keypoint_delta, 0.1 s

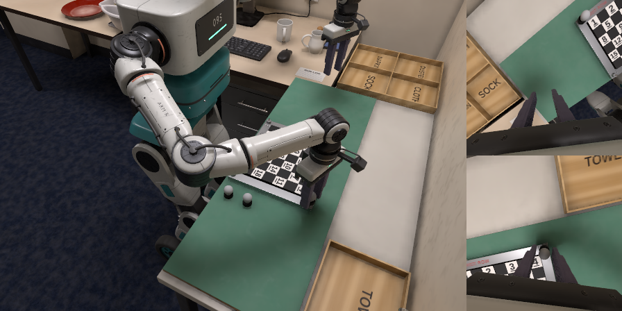R 206 732 543, 0 100 0, -75 -1 -66, 41. L 349 641 1041, 0 100 0, -83 0 -55, 40. Base. Camera 788, 0 72 69, 100 1 0

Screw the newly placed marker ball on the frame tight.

R499500500489500510513500489 B500500500
